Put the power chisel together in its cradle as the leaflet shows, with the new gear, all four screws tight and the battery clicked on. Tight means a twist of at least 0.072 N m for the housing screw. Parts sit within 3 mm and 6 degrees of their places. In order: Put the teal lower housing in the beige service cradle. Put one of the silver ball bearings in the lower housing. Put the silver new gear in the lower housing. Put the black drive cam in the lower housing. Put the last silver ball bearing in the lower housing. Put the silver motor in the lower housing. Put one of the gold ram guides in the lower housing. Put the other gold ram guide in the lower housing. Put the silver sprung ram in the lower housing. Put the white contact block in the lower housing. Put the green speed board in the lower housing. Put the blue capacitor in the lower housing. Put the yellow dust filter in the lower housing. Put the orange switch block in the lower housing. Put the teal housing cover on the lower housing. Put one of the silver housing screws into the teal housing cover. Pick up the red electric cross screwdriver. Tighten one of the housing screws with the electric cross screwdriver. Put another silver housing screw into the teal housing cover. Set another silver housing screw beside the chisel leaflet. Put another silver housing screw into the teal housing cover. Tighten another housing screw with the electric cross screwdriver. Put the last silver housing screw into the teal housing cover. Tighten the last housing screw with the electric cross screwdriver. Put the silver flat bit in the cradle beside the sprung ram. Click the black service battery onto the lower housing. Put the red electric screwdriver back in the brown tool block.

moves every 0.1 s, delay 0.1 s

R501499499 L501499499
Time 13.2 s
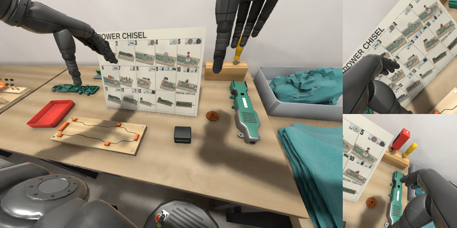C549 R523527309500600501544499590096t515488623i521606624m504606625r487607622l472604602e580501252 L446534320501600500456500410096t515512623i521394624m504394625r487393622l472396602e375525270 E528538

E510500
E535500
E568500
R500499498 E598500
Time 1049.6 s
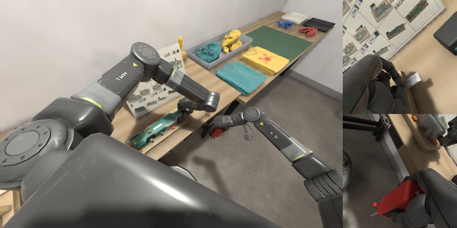C558 R566660321501600501403501524029t512525624i523568627m505570627r488554620l472561608e611594246 L517644344483598494566507425000t518461606i520449608m507455562r490457556l478458550e474559336 E526557

L498499499
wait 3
L498499499
L497498498
hold
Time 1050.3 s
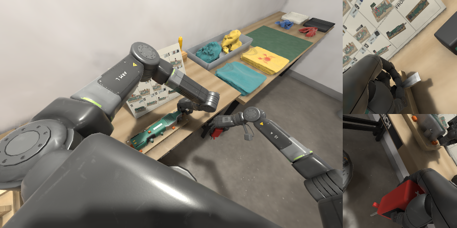C558 R566660321501600501403501524029t512525624i523568627m505570627r488554620l472561608e611594246 L517644344483598494566507425000t518461606i520449608m507455562r490457556l478458550e474559336 E526557

hold
L498499499t501493497
Lt501492496i501507495
Ri497474491r499501500 Lt501490495i501509494
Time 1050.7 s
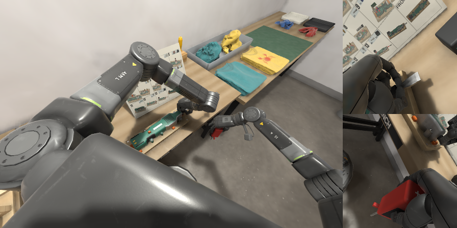C558 R566660321501600501403501524029t512525624i523568627m505570627r488554620l472561608e611594246 L516644344483598494566507425000t518461606i520449608m507455562r490457556l478458550e474559336 E526557

Lt501489494i502510493
Lt501488494
Lt502487493i503511492
Rm501483494r501499500
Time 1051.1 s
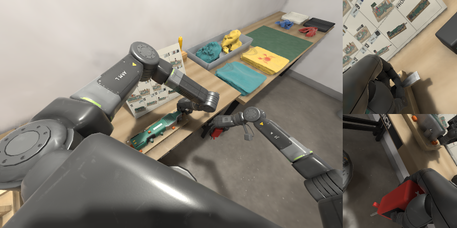C558 R566660321501600501403501524029t512525624i522568627m504570627r487555620l472561608e611594246 L516644344483598494566507425000t518461606i519449608m507455562r490457556l478458550e473559336 E526557

L499498499i503512492
L500498500t501488493
L502499501
L502499501t501489495i502510493
L502499501t501493497i502507495
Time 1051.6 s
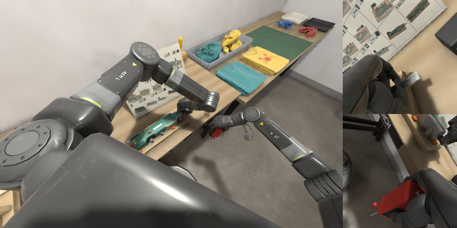C558 R566660321501600501403501524029t512525624i522568627m505570627r488554620l472561608e612594246 L517644344483598494566507425000t518461606i519449608m507455562r490457556l478458550e474559336 E526557

L501498501t501495498i501506496
L501498501
hold
hold
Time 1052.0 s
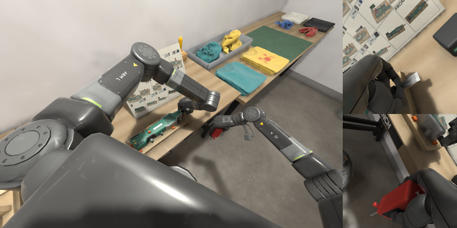C558 R566660321501600501403501524029t512525624i522568627m505570627r488554620l472561608e611594246 L518644345483598494566507425000t517461606i519449608m507455562r490457556l478458550e475559336 E526557

hold
L497499498
L496500498
L495500497
L496499497
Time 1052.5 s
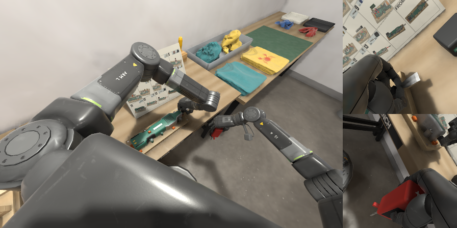C558 R566660321501600501403501524029t512525624i522568627m505570627r488554620l472561608e611594246 L517644345483598494566507425000t518461606i519449608m507455562r490457556l478458550e474559336 E526557

Rt506540484r499500500 L497499497
hold
hold
Rr500501500 Lt501492496i502507495
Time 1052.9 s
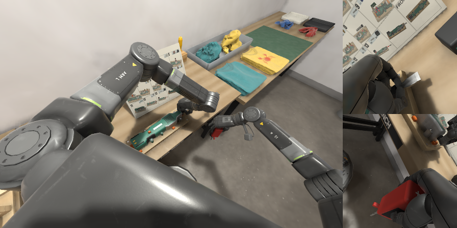C558 R566660321501600501403501524029t511525624i522568627m505570627r487554620l472561608e611594246 L517644344483598494566507425000t518461606i519449608m507455562r490457556l478458550e474559336 E526557

Lt501491495i502508494
Lt501490495i502509494
Lt501492496i502507495
Rr500499500 Lt500497499i500503499
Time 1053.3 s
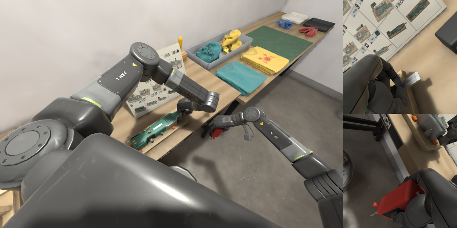C558 R566660321501600501403501524029t511525624i522568627m505570627r488555620l472561608e611594246 L517644344483598494566507425000t518461606i519449608m507455562r490457556l478458550e474559336 E526557

Lt500501500i500499500
Lt500502500i500499500
Lt500502500i500498500
Rr500501500 Lt500503500i500498500
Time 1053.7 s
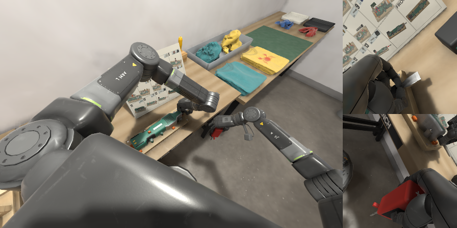C558 R566660321501600501403501524029t511525624i522568627m505570627r488554620l472561608e611594246 L517644344483598494566507425000t518463606i519448608m507455562r490457556l478458550e474559336 E526557

Lt500505501i500496500
Li499496500
Lt500503500
Rr500499500 Lt500499499i499498500
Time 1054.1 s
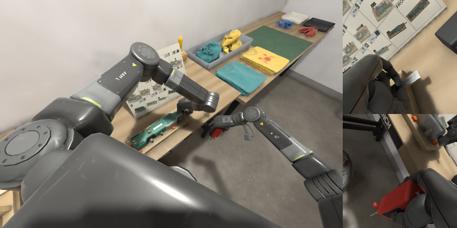C558 R566660321501600501403501524029t511525624i522568627m505570627r488555620l472561608e611594246 L517644344483598494566507425003t518467607i519444608m507455562r490457556l478458550e474559336 E526557

Lt500500499i499493500m500501503r500501502l500501502
Lt499501500i498491500m500501506r500501505l500501504
Li498491500r500501505l500501505
Rt506540484r500501500 Lm500500506r500501505l500501505
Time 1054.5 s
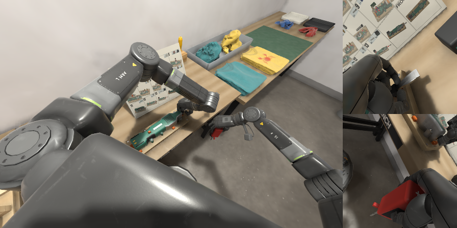C558 R566660321501600501403501524029t511525624i522568627m505570627r488554620l472561608e611594246 L517644344483598494566507425006t518468606i518437607m507456566r490458559l478459553e474559336 E526557

Lt500504500m499500506r500501505l500501504
Lt500504500i500499500r500501504l500501503
Lm500500503r500501503l501501502
Rr500499500
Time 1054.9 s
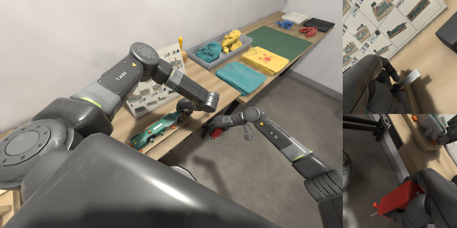C558 R566660321501600501403501524029t511525624i522568627m505570627r488555620l472561608e611594246 L517644344483598494566507425012t518472606i517433608m506456573r490459565l478460558e474559337 E526557

Lt499503500i500498500
L499499500t499504500l500500501
L500499501
Rr500501500 L501499501
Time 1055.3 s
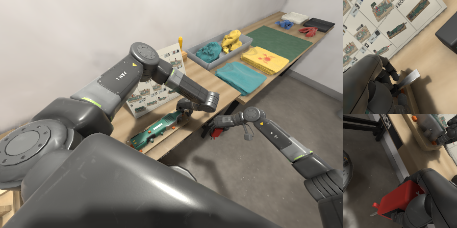C558 R566660321501600501403501524029t511525624i522568627m505570627r488554620l472561608e611594246 L517644344483598494566507425017t517475607i517431608m506456574r490459566l479461560e474559337 E526557

L502499501
L502499501e505498499
L501499502
Rt508540484r500499500
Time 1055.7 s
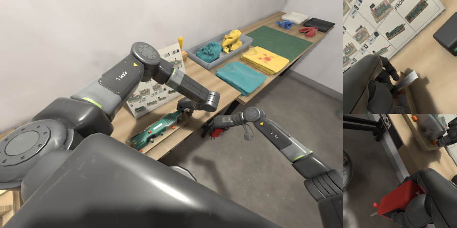C558 R566660321501600501403501524029t511525624i522568627m505570627r488555620l472561608e612594246 L518644345483598494566507425017t517476607i517431608m506456574r490459566l479461560e475558336 E526557

hold
hold
L502500501
Rr500501500 L505500504
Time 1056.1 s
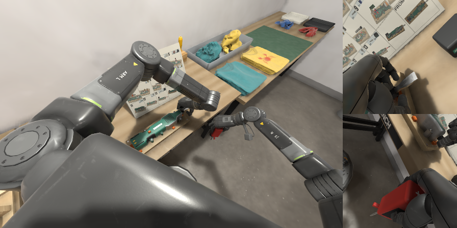C558 R566660321501600501403501524029t511525624i522568627m505570627r488554620l472561608e612594246 L518644346483598494566507425017t517476607i517431608m506456574r490459566l479461560e475559336 E526557

L508499507
L509498508
L509499508
Rr500499500 L510500508
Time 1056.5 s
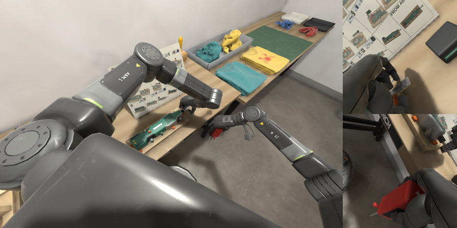C558 R566660321501600501403501524029t511525624i522568627m505570627r488555620l472561608e611594246 L522644349483598494566507425017t517476607i517431608m506456574r490459566l479461560e478559335 E526557

L510500507
L509499507
L509499507501500500500
Rr500501500 L508500508t500497500i500503500
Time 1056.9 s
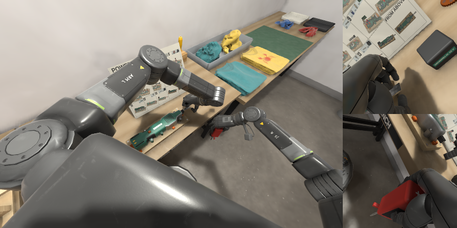C558 R566660321501600501403501524029t511525624i522568627m505570627r488554620l472561608e612594246 L526644352483598494566507425017t517476607i517431608m506456574r490459566l479461560e482561334 E526557

L505501510501501499500t500498499i500502499
L502502511501501497500t501494498i501506498m500500498r500500498l500500498
L497504511502501496500t501497500i501504500m500500501r500500501l500501500
Rr500499500 L492505509502501495500t500497501i500504501r500500501e491498504
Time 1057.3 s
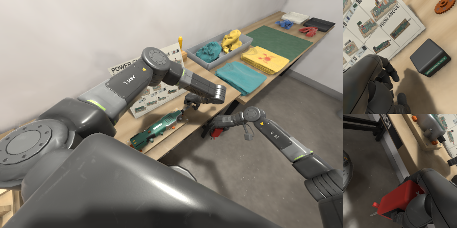C558 R566660321501600501403501524029t511525624i522568627m505570627r488555620l472561608e611594246 L528645357485599496565506424010t517471605i518436607m507456573r490460565l479461559e482562333 E526557

L490505508502501495500i500504501l500500501
L491504509502501495500t500498500i500504500
L493505506502501496500t500497500i500505500
Rr500501500 L495503504t500496500i500505500
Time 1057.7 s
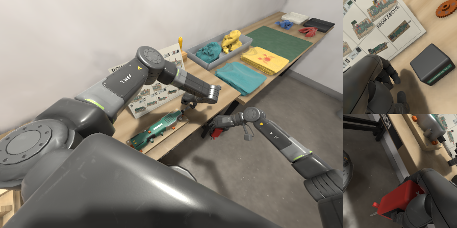C558 R566660321501600501403501524029t511525624i522568627m505570627r488554620l472561608e611594246 L525649361492600499564504423005t517468607i518441608m507456575r490459566l479461560e477561335 E526557

Lt500496500i500505500
Lt500497500i500505500
Lt500497500i500505500
Rr500499500 Lt500497500i500504500
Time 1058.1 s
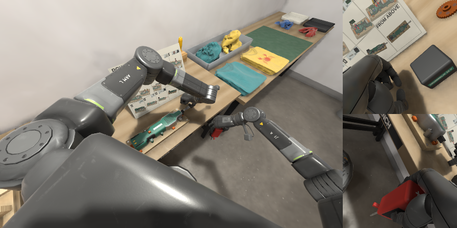C558 R566660321501600501403501524029t511525624i522568627m505570627r488555620l472561608e611594246 L524649361492600499564504423000t517464607i519446608m507456575r490459566l479461560e477562335 E526557

Lt500497500i500503500
L499499500t500497500
Lt500496500
Rr500501500 L497499500t500495499
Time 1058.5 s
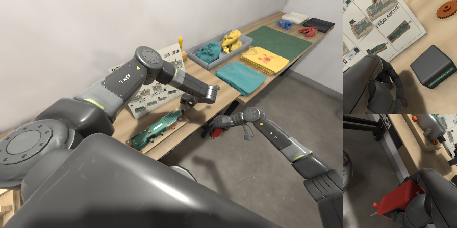C558 R566660321501600501403501524029t511525624i522568627m505570627r488554620l472561608e611594246 L525649361492600499564504423000t517461607i519448609m507456575r490459566l479461560e477562335 E526557

L495499500t501498498i501503498m500500499r500500499
L494498500500500499500t501493495i502508495m500500497r500500498l500500498
L494498499t502488492i503512491r500500497l500500497e493503502
Rr500499500 L495499498t502485491i502514490m500500497r500500497l501500497
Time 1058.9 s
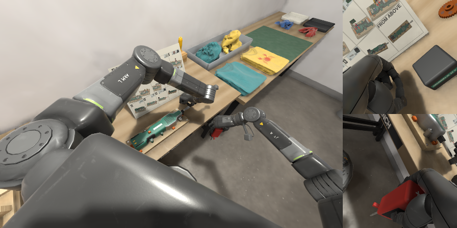C558 R566660321501600501403501524029t511525624i522568627m505570627r488555620l472561608e611594246 L523649361493600499564504423000t518460606i520449608m507456572r490459564l479461558e474562336 E526557

L496500497i502514490m500500497r500500497l501499497e495507500
L497499497m500500497r500500497
Lt503485490m500500497r500500497l500500498
Rr500501500 Li503514489m500500497r500500497l500500498
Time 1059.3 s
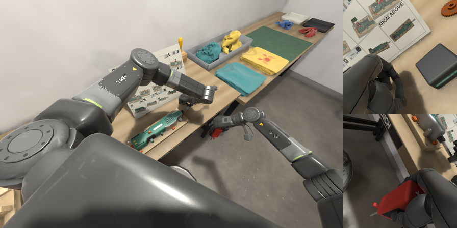C558 R566661321501600501403501524029t511525624i522568627m505570627r488554620l472561608e611594246 L522650361493600499564504423000t517460606i520449608m507456569r490459561l479460555e472564336 E526557

Lm500500497l500500498
Lm500500497r500499497l500500498
Lm500500497l500499498
Rr500499500 Lr500499498
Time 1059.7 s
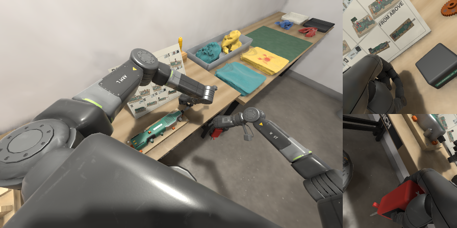C558 R566661321501600501403501524029t511525624i522568627m505570627r488555620l472561608e611594246 L522649361493600499564504424000t517460606i519449608m507456565r490459558l479460552e472564336 E526557

Lm500499498r500499499l500499499
Lr500499499l500499499
L498499498r499499499
Rr500502500 L498498497r499499499
hold
L498499498i503513491
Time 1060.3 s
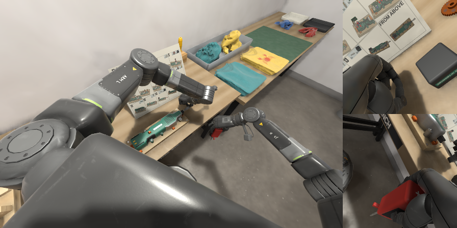C558 R566661321501600501403501524029t511525624i522568627m505570627r488556620l472561608e611594246 L522649360493600499564504424000t518459606i520450607m507455563r490457556l478458551e472564336 E526557

Rr500498499
hold
hold
L497499497
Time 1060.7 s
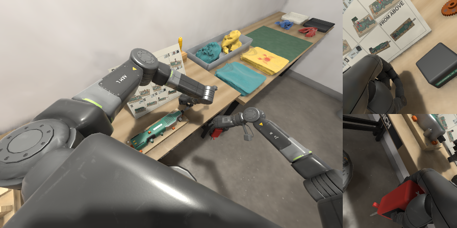C558 R566661321501600501403501524029t511525624i522568627m505570627r488554620l472561608e611594246 L522649360493600499565504424000t518459606i519450607m507455563r489457556l478458551e472564336 E526557

L497498496
hold
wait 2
L496499496
hold
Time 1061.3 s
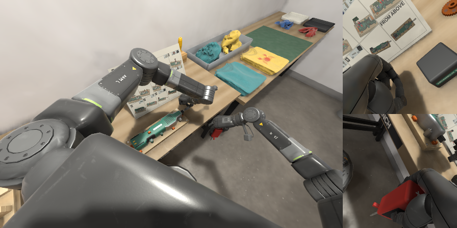C558 R566661320501600501403501524029t511525624i522568627m505570627r488554620l472561608e611594246 L521649359493600499565504424000t518459606i519450607m507455563r489457556l478458551e472564336 E526557

L496499496
hold
hold
hold
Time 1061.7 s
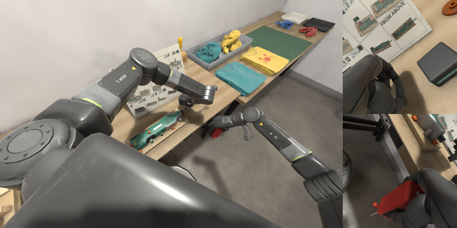C558 R566661320501600501403501524029t511525624i522568627m505570627r488554620l472561608e611594246 L521649359493600499565504424000t519459606i519450607m507455563r489457556l478458551e472563336 E526557

L495499496
hold
hold
L495500496
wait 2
L494500496
L493500496
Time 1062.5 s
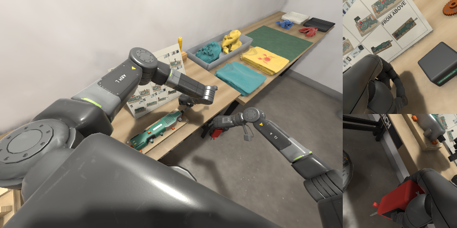C558 R566661320501600501403501524029t511525624i522568627m505570627r488554620l472561608e611594245 L521648359493600498565504424000t520460606i519450607m507455563r489457556l478458551e471563336 E526557

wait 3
L494500495
L493501495
L493501495
hold
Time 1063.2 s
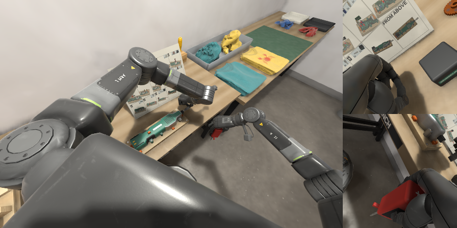C558 R566661320501600501403501524029t511525624i522568627m505570627r488554620l472561608e611594245 L520648358493600498565504424000t521460606i520451607m507455563r489457556l478458551e471563336 E526557

hold
L493500495
hold
hold
L493501495
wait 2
L495501496
L497501497
L499500498
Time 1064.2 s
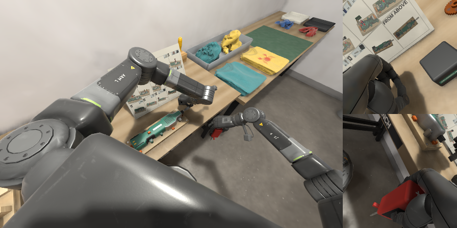C558 R566661320501600501403501524029t511525624i522568627m505570627r488554620l472561608e611594245 L521648358492600498565504424000t522460606i520451607m507455563r489457556l478458551e471563336 E526557

L501500500
L503500503
L505500505
L506499505
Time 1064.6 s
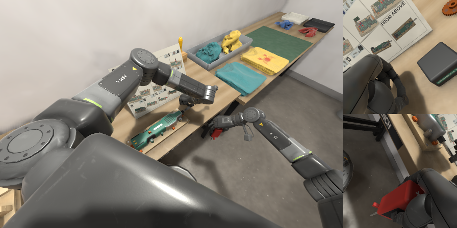C558 R566661321501600501403501524029t511525624i522568627m505570627r488554620l472561608e611594246 L523648360493600498564504424000t521459606i520450607m507455563r489457556l478458551e473564336 E526557

L505499504
L502499502
hold
hold
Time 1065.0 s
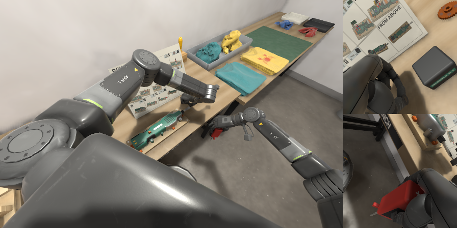C558 R566661321501600501403501524029t511525624i522568627m505570627r488554620l472561608e611594246 L524648361493600499564504423000t521459606i520450607m507455563r489457556l478458551e474564336 E526557

hold
R503489498 L500493500
R507480497501500500500 L501488501
R512470495502500500500 L501483503
R513467493502500500500 L502482503
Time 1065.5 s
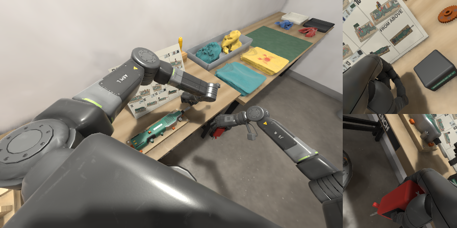C558 R569654320501600502403501524029t511525624i522568627m505570627r488554620l472561608e614591244 L525645362493600499564504423000t521459606i520450607m507455563r489457556l478458551e474562336 E526557

R515465494502500500500 L507483505500498499500
R515466495502500500500 L512486506500497498500
R516466495502500500500 L514488508500497498500
R516465495503501500500 L514487508500497498500
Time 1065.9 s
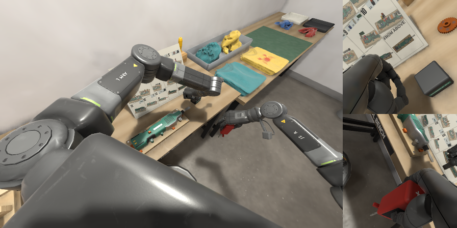C558 R576641318501600506403500524029t511525624i522568627m505570627r488554620l472561608e620585239 L529639365495600498567502426000t521459606i520450607m507455563r489457556l478458551e477560336 E526557

R515463495503501500500 L513486508500496498500
R513464495503500499500 L511487507500496498500
R514464494503500499500 L508489505
R514466493503500500500 L505492503500498499500
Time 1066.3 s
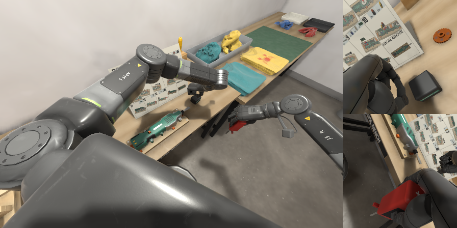C558 R582626316502599510403499525029t511525624i522568627m505570627r488554620l472561608e625579235 L534634368497600498570501429000t521459606i520450607m507455563r489457556l478458551e481559334 E526557

R514466493503500500500 L503495501
R512466494503500500500
R512464494503501500500
R512465494502501500500
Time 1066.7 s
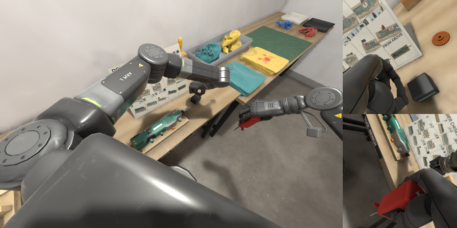C558 R588613314502599515403498525029t511525624i522568627m505570627r488554620l472561608e628573230 L535633369498600498571500430000t521459606i520450607m507455563r489457556l478458551e482559334 E526557

R512465493503500499500 L498499500
R512465493503500499500
R513464493503500500500
R513466493503500500500
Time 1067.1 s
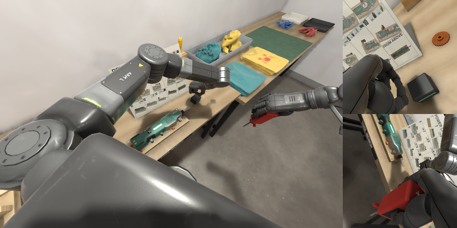C558 R594599312502598519403497526029t511525624i522568627m505570627r488554620l472561608e631568227 L535633369498600498571500430000t521459606i520450607m507455563r489457556l478458551e482559334 E526557

R511473494
R507481496501501500500
R502489498
R500495499
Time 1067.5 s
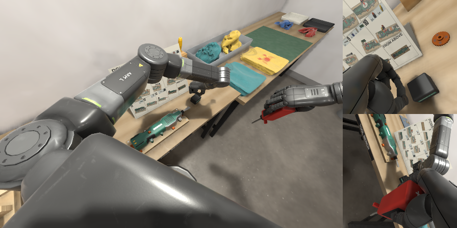C558 R598591310502598521404496526029t511525624i522568627m505570627r488554620l472561608e631565225 L535633369498600498571500430000t521459606i520450607m507455563r489457556l478458551e481559334 E526557

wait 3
Lt499488493i502510494
Lt499490497i501507500m500501503
Lt500505512i498489515m499502524r500500501l500500501
Lt497530519i498462520m498479553r501502503l501501502
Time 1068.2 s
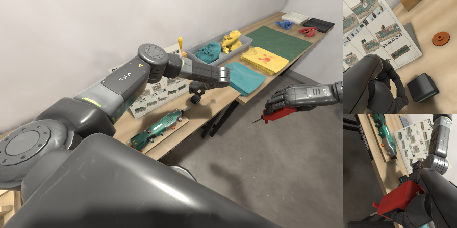C558 R598591310502598521404496526029t511525624i522568627m505570627r488554620l472561608e631565225 L535633369498600498571500430000t519460608i520450610m507456565r490457556l478458551e481559334 E526557

Lt496547514i502456514m499445556r500501505l501502505
Lt498543504i505464502m501444535r500502506l501502506
Lt499524498i505481497r500501503
Lt499511498i503489497m501483500r500500502l500500503
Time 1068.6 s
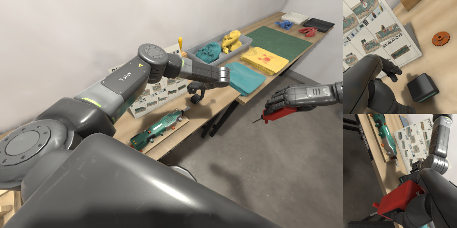C558 R598591310502598521404496526029t511525624i522568627m505570627r488554620l472561608e631565225 L535633369498600498571500430085t516505625i522404627m506406626r490460562l479460556e481559334 E526557

Lm500490500r500500502l500500502
hold
Lr500500502
Lr500500502l500500501
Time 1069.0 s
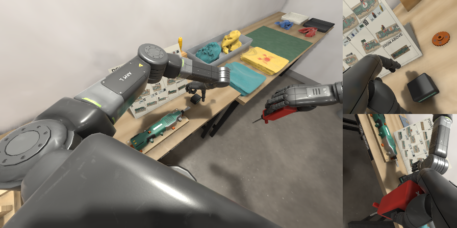C558 R598591310502598521404496526029t511525624i522568627m505570627r488554620l472561608e631565225 L535633369498600498571500430096t515512623i524395624m506394626r490460565l479461559e481559334 E526557

L499500500t500491502i500505501m500505500
L501503501501500499500
L503506503t500492501i500506501m500509500
L503508504501500499500t500496500i500505500m500504500e509504496
L504510505501500499500t500497500m500504500
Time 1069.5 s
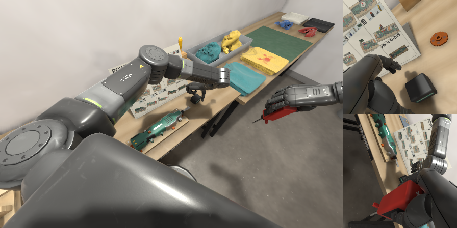C558 R598591310502598521404496526029t511525624i522568627m505570627r488554620l472561608e631565225 L536635370498600499571500430087t515503625i524401626m506401626r490460566l479461560e483560333 E526557

L504510505502500499500t500497500i500503500m500504500
L503510504t500496500i500504500m500504500
L502510503501500499500m500504500
L500511502t500497500i500503500m500505500
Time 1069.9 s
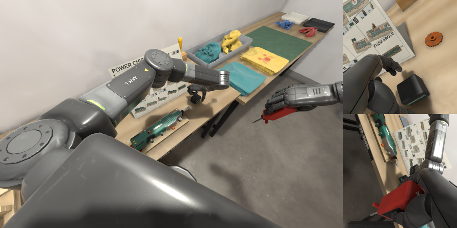C558 R598591310502598521404496526029t511525624i522568627m505570627r488554620l472561608e631565225 L538640372499600500571501430077t515499625i524407626m506406626r490460566l479461560e486563331 E526557

L499513501t500497500i500504500m500505500
L499511500t500497500m500505500
L499508500t500497500i500503500m500504500
L499504500t500499500i500499500m500501500
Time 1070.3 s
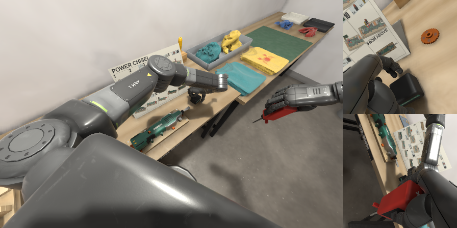C558 R598591310502598521404496526029t511525624i522568627m505570627r488554620l472561608e631565225 L539645373500600500571501430068t515495625i524411626m506412626r490460566l479461560e488567330 E526557

L499501499t500490500i500504500m500505499r500500499l500500499
Lt500498500i500502500m500501500r500500501l500501500
Lt500491500i500505500m500505500r500500499l500500499
L498499500500500499500t500501500i500501500m500500501r500500501l500500501
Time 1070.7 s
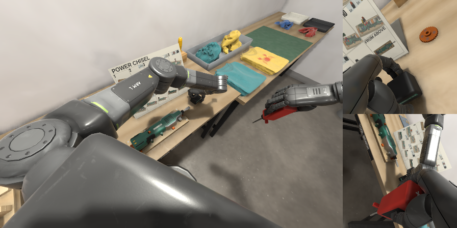C558 R598591310502598521404496526029t511525624i522568627m505570627r488554620l472561608e631565225 L539646373500600501571501430060t515490625i524414626m506415625r490460566l479461559e488567329 E526557

Lt500498500m500502500r500500499l501500500
Lt500503500i500501500m500499500r500500501l500500501
hold
hold
L499498499t500497500i500504500m500504500
